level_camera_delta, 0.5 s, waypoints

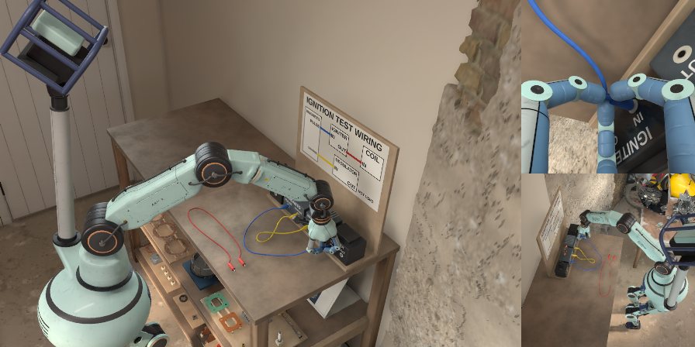R 223 1221 1251, 13 99 8, 83 -15 54, 8, tips 0 -12 131, 11 4 133, -11 4 132. Base. Camera 1258, 1 59 81, 100 -1 0

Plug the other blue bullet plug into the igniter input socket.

R505499502500500500492t500507497i488496491m511496492 B500500500
